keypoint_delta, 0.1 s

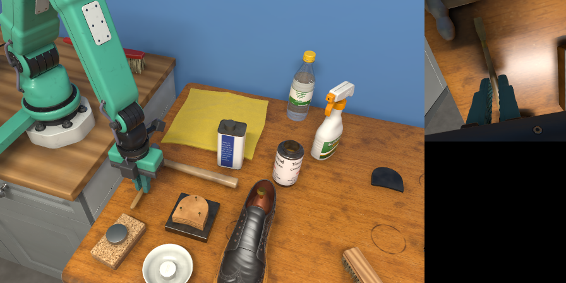R -167 662 520, 0 100 0, 95 0 -32, 10. Camera 1498, 0 70 71, 100 0 0

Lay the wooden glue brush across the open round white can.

R505472499504500498496500501
